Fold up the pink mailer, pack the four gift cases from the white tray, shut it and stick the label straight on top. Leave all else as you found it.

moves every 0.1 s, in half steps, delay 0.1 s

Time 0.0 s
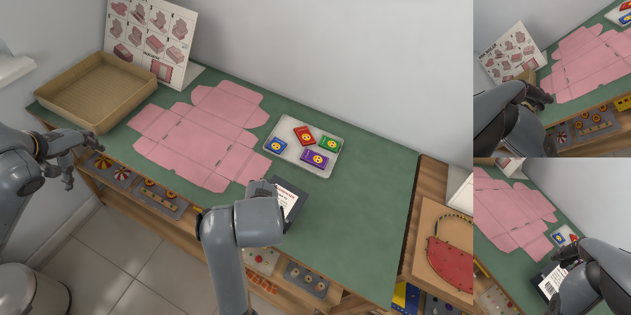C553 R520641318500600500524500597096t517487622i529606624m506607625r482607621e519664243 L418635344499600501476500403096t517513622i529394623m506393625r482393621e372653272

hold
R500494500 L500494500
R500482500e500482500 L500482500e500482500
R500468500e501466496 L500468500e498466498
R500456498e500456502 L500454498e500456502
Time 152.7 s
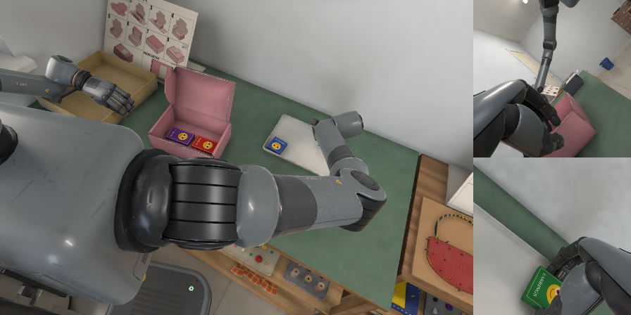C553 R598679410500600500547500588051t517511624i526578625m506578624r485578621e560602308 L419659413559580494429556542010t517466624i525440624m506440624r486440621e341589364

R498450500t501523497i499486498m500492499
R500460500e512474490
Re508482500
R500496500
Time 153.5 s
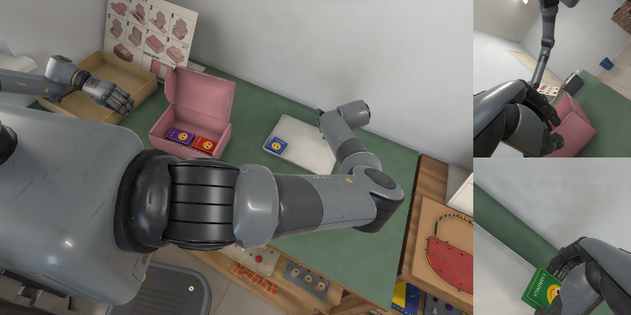C553 R598670410500600500547500588049t516511624i526577625m506577625r485577621e563595306 L419659413560580494429556543010t517466624i525440624m506440624r486440621e341589364

R500500498
hold
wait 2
R469492493
R436484486
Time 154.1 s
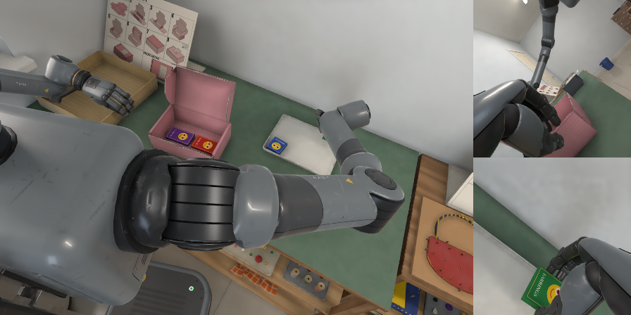C553 R598670410500600500547500588049t516511624i526577625m506577625r485577621e563595305 L419659413560580494429556543010t517466624i525440624m506440624r486440621e341589364

R409478478
R393474474502498500500
R385474473
R381474472500498498500
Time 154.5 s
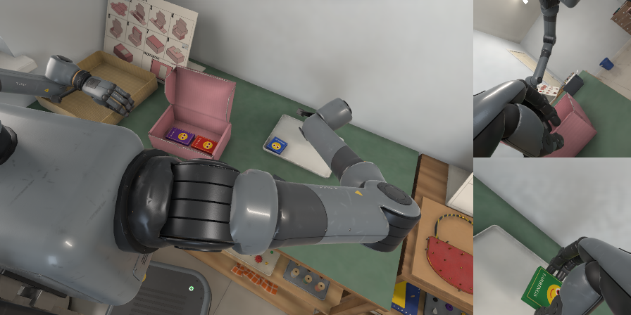C553 R577665405501600501546498589049t516511624i526577625m506577625r485577621e566592294 L419659413560580494429556543010t517466624i525440624m506440624r486440621e341589364

R379474471500496498500
R375474471500496498500e501496484
R373474470501498496500e499504494
R373474470501498496500
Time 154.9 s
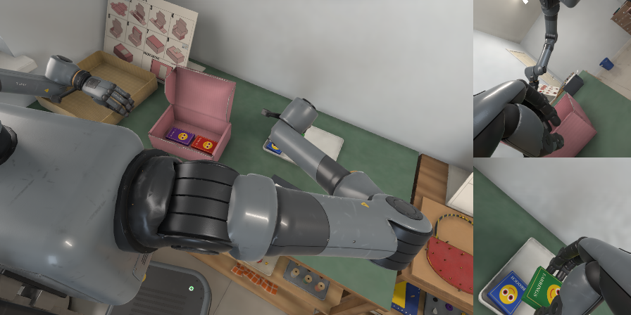C553 R554660399503600502545496589049t516511624i526577625m506577625r485577621e566592290 L419659413560580494429556543010t517466624i525440624m506440624r486440621e341589364

R373474472501496496500
R374474476503498497500
R373476482503498497500e477552540
R371476490e469558557
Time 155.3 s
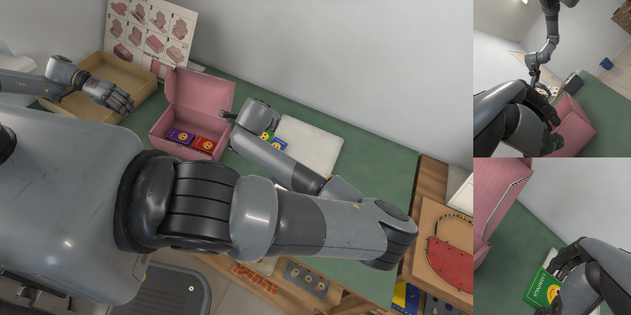C553 R523653391507600505543492590049t516511624i526577625m506577625r485577621e562601295 L419659413560580494429556543010t517466624i525440624m506440624r486440621e341589364

R373478501500498500500e458564571
R372484513502496502500e445564582
R375494528501496504500e434558588
R381504539499496506500e425548590
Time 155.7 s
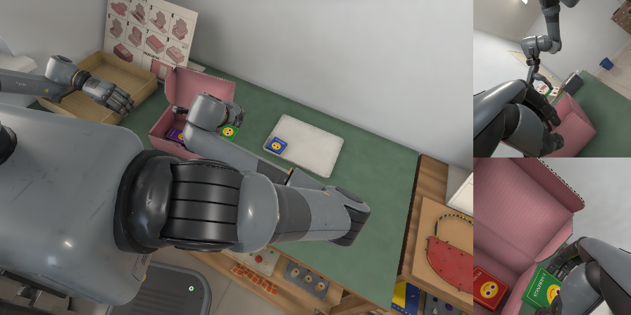C553 R499650391507600507542491590049t516511624i526577625m506577625r485577621e554612307 L419659413559580494429556543010t517466624i525440624m506440624r486440621e341589364

R388520551494494507500e422534585
R399536560494494507500e422524577
R416542557494494507500
R432544550493492505500
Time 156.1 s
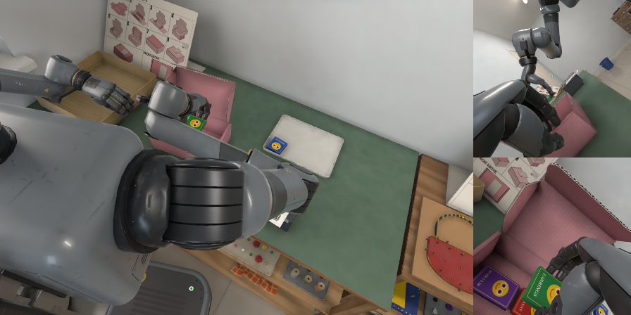C553 R474654402503600504539495592049t516511624i526577625m506577625r485577621e537620326 L419659413559580494429556543010t517466624i525440624m506440624r486440621e341589364

R455544535495494505500
R477546520
R492556508
R500566502e495510493
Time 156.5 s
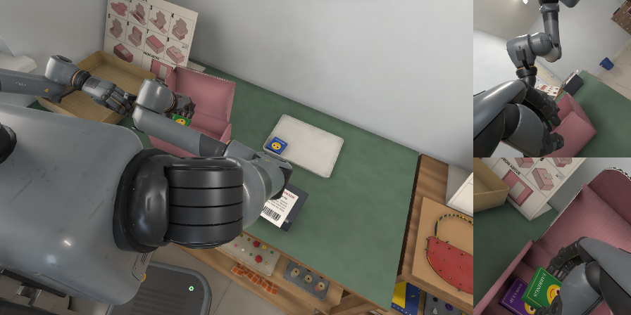C553 R463663410500600500536500593049t516511624i526577625m506577625r485577621e526623332 L419659413560580494429556543010t517466624i525440624m506440624r486440621e341589364

R502564498500498500500
R504554499
R500540498
R500526498
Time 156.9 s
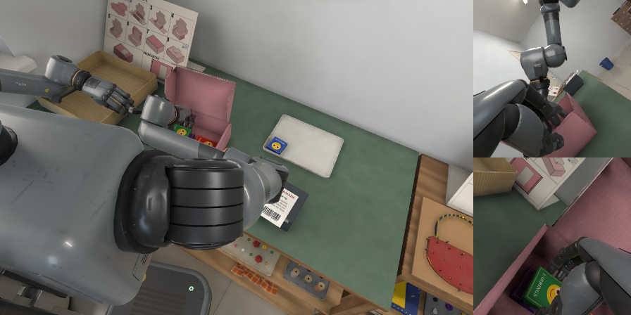C553 R463677410500600500535500594049t516511624i526577625m506577625r485577621e525625331 L419659413560580494429556543010t517466624i525440624m506440624r486440621e341590364

hold
R502508498
hold
hold
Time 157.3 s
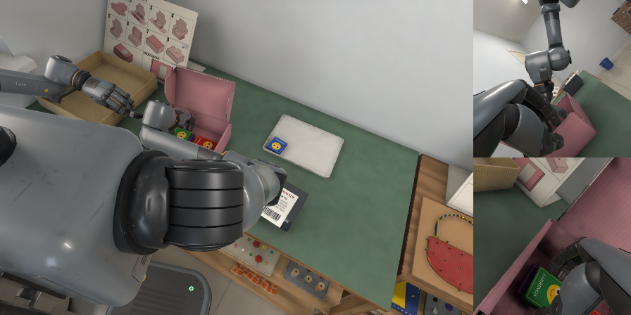C553 R462679410500600500535500594049t516511624i526576625m506577624r485577620e524626330 L419659413560580494429556543010t517466624i525440624m506440624r486440621e341590364

Rt500517498i500491499m500495499r500499500
Rt500506500i500497500m500498500
Rt500499500i500501500m500501500r500501500
Rt500499500i500501500
Rt500499500i500502500m500502500r500502500
Rt500498500i500502500m500503500r500503500
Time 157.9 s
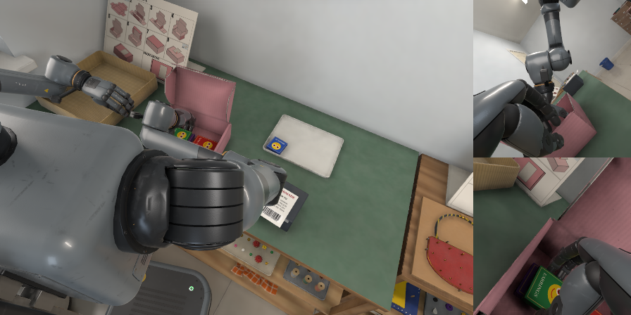C553 R462680410500600500535500594053t516508624i526578625m506578624r485578620e524626330 L419659413560580494429556543010t517466624i525440624m506440624r486440621e341590364

Rt501496500i501508500m500508500r499507500
Rt501495500i501510500m500509500r499507500
Rt501499500i501509499m500506500
Rt500501500i500502500m500502500
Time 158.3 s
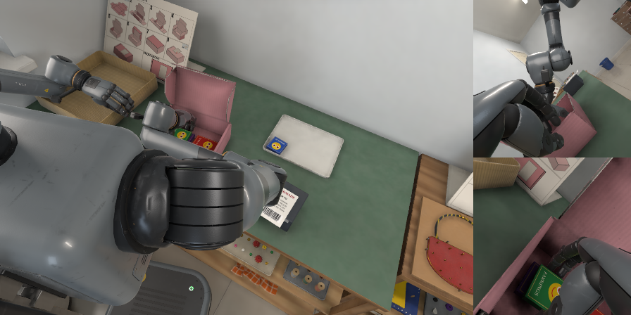C553 R463680410500600500535500594066t517505624i527587625m506586624r484585620e524626330 L419659413560580494429556543010t517466624i525440624m506440624r486440621e341590364

R500496500t500499500i500502500m500503500r500504501
R500486500t500499500i500501500m500502500
R500470500i500501500
R500446500r500501500
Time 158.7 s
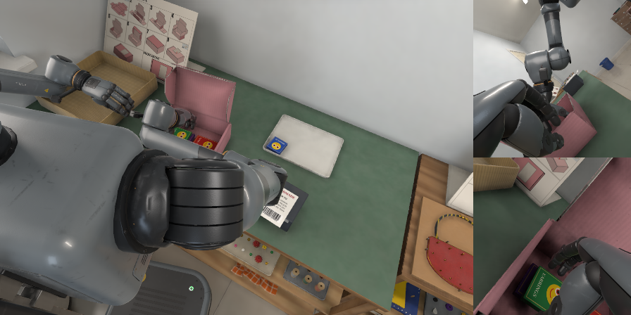C553 R463678410500600500535500594068t517504624i527589625m506589624r484589621e525626330 L419659413560580494429556543010t517466624i525440624m506440624r486440621e341590364

R500426502e509482514
R500426502500502500500e509480516
R502440498
R514454485500504500500
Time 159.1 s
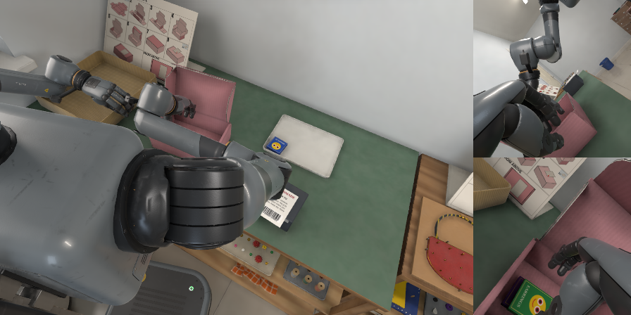C553 R463664410500600500536500593069t517504624i527589625m506589624r484590621e526622332 L419659413560580494429556543010t517466624i525440624m506440624r486440621e341589364

R530460468502506500500
R550462452502510498500
R564462440502514498500
R582470434502514498500e563490438
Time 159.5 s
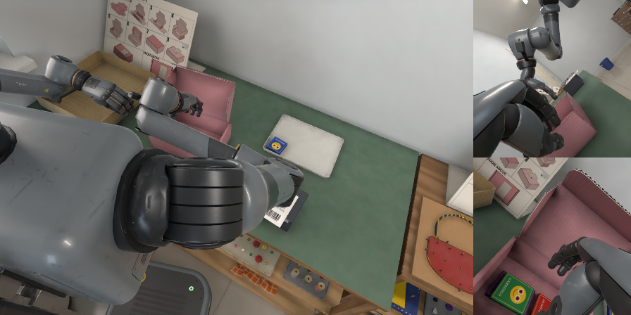C553 R471655402500600502541498591069t517504624i527589625m506589624r484590621e532622328 L419659413560580494429556543010t517466624i525440624m506440624r486440621e341589364

R597482433500512498500e574480424
R609496440500512498500e575472412
R617510452498510498500m500501500e570462407
R621522471498508498500e560454413
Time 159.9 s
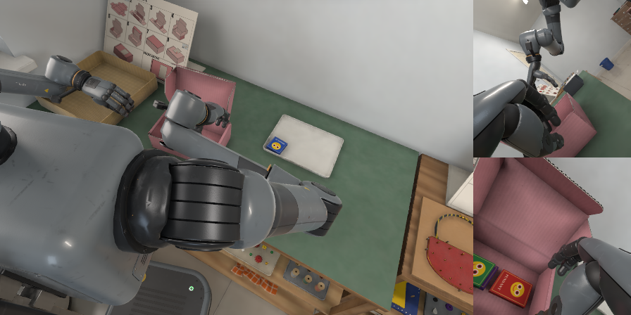C553 R493652389502600503549496587069t517504624i527589625m506589624r484590621e548618312 L419659413560580494429556543010t517466624i525440624m506440624r486440621e341590364

R621532492498508498500e549450427
R617538516498506500500e535454450
R615538537498506500500t500499500i500501500r500501500e522466474
R610540551498506502500e511480496
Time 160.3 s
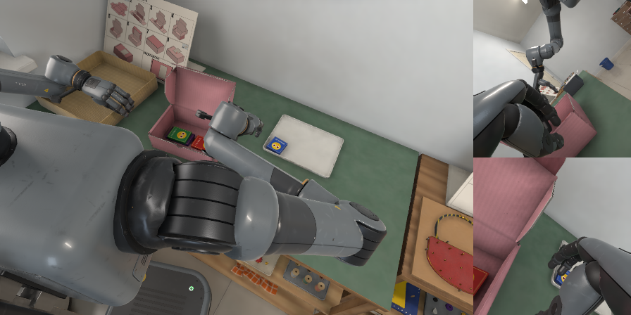C553 R521660391502600501554498584069t517504624i527590625m506590624r484590621e560606295 L419659413560580494429556543010t517466624i525440624m506440624r486440621e341589364

R604542560498506502500m500501500e503492513
R593540561500506502500
R582536557500506500500
R566532545500504500500
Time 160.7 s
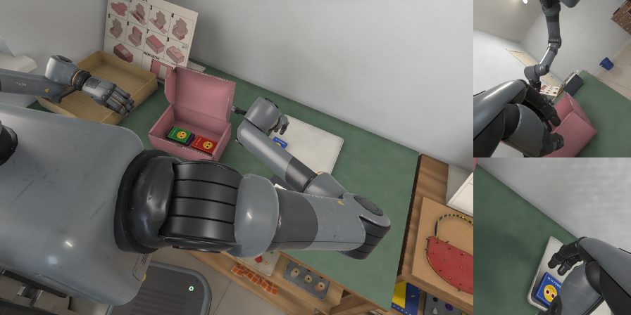C553 R540667402500600500557500582070t517504624i528590625m506591624r484590621e560606298 L419659413559580494429556543010t517466624i525440624m506440624r486440621e341589364

R550526534502504500500
R527514518502502500500
hold
R498500502
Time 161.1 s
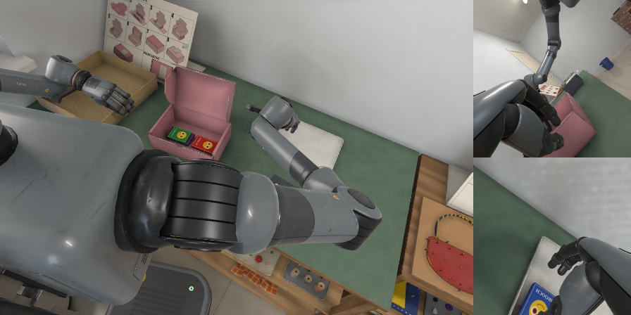C553 R549672409500600500559500581070t517504624i528590625m506591624r484590621e558607302 L419659413559580494429556543010t517466624i525440624m506440624r486440621e341589364

hold
R498504500502500498500t500499500i500501500m500501500r500501500
R499520494512502490500
R496536489520502484500
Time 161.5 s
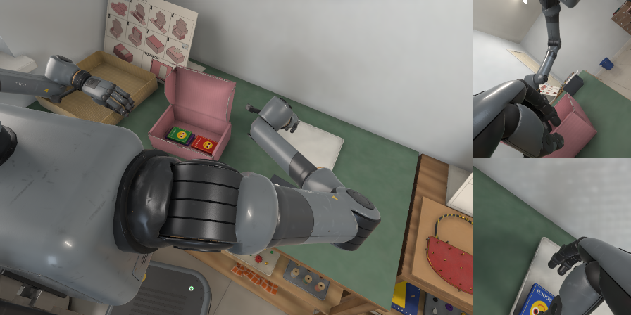C553 R549673409503600504559495580072t516503624i528591625m506591624r483591621e558609301 L419659413560580494429556543010t517466624i525440624m506440624r486440621e341589364

R496538489515500487500
R499530496
R505518507
R511518515t501500500e497502514
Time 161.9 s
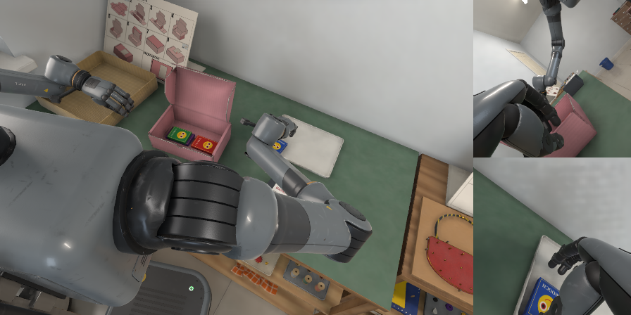C553 R549678408509599511559486580073t516502623i528591625m506592624r483591621e556613298 L419659413560580494429556543010t517466624i525440624m506440624r486440621e341589364

R515518518e497500514
R517518516t503505501
R512520511498500502500t503507501
R507522504495500503500t503509501
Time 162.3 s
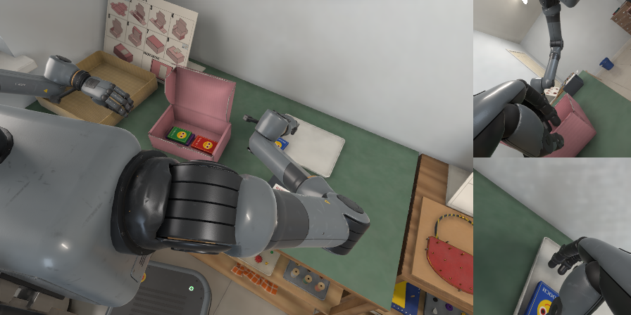C553 R551678411506599509559489580079t516496623i528591625m506592624r483591621e555612302 L419659413560580494429556543010t517466624i525440624m506440624r486440621e341589364

R504522501495502503500t503511501
R504522499495502503500t503512501
R502522498495500503500t503512501
R502522498495502503500t503513501
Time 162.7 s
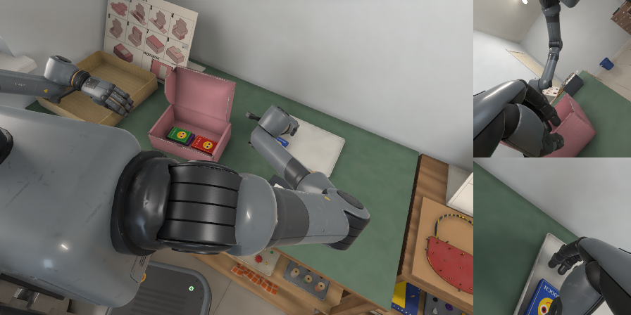C553 R551679411502600504559496581077t516498623i528591625m506592624r483591621e556611304 L419659413560580494429556543010t517466624i525440624m506440624r486440621e341589364

R502524498495502503500
R502526498498502502500t502508501i500498500m500497500r500498500
R502526498t501504501i500495500m500495500r500496500
R502524498500500498500t501503501m500495500r500496500
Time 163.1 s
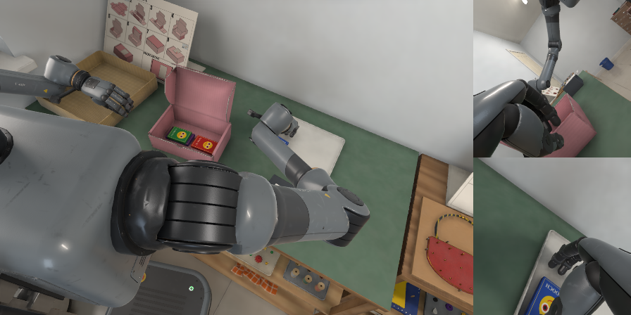C553 R551680411499600500559501580074t516499623i528590625m506590624r484590621e556610305 L419659413560580494429556543010t517466624i525440624m506440624r486440621e341589364

Rt501503501i500495500m500495500r500496500
R503524497t502506501i500499500m500500501r500495500
Rt502511501i500498500m500499500
Rm500501500r500497500
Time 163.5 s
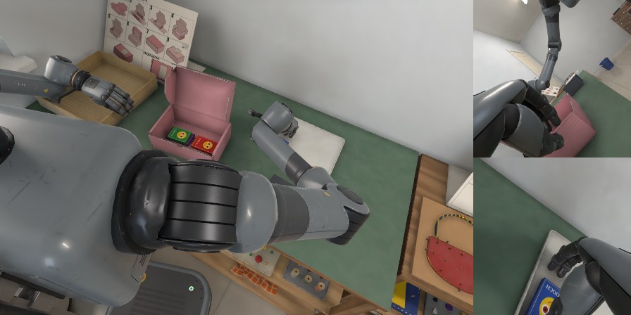C553 R551680411498600499559502581071t515498623i527585625m506586625r484584621e556610306 L418659413560580494429556543010t517466624i525440624m506440624r486440621e341589364

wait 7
Rt502511501i500498500m500498500r500498500
hold
hold
Rt502512501i500499500m500499500r500499500
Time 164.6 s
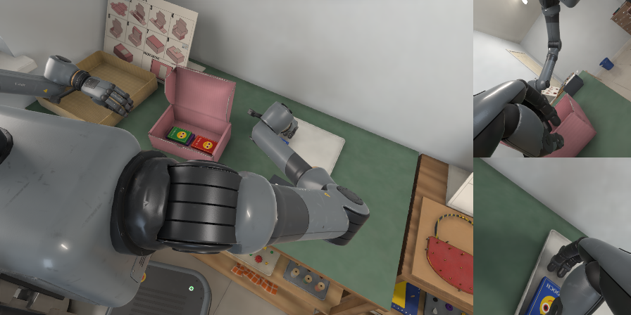C553 R551680411498600499559502581068t515500623i527583625m506585625r484581621e556610306 L418659413560580494429556543010t517466624i525440624m506440624r486440621e341589364

Ri500499500m500499500r500499500
hold
Rt502512501i500499500m500499500r500499500
hold
hold
Rm500499500r500499500
Rt502513501
hold
Ri500499500
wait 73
R504522499
R504514499
R506504499
R506486499m500499500r500499500
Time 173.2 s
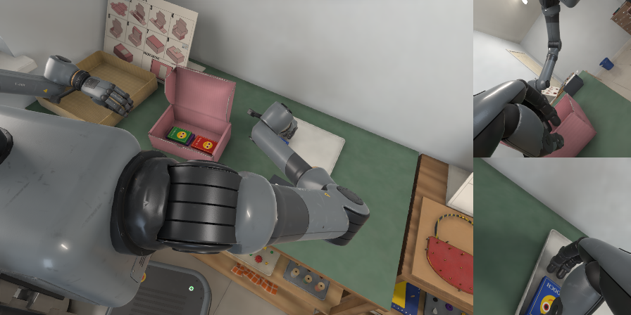C553 R550680411498600498559502581064t515501623i527581625m506583625r485579621e556610305 L418659413560580494429556543010t517466624i525440624m506440624r486440621e341589364

R502466500t501508500i500498500m500498500r500498500
R500452500t500506500i500496500m500496500r500497500
R500452498t500506499i500495499m500495499
R500470500t500501500i500498500m500498500
